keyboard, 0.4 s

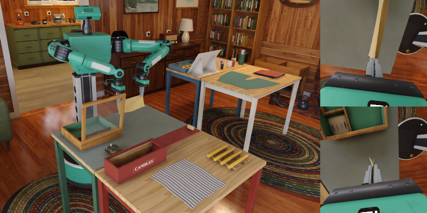R -270 747 1836, 0 100 0, -68 0 74, 5. L -114 745 1977, -3 100 -4, -68 1 74, 2. Base. Camera 1696, 1 39 92, 100 -4 0

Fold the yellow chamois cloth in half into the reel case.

R> a83 r14 s41 x1 L> a84 r15 s42
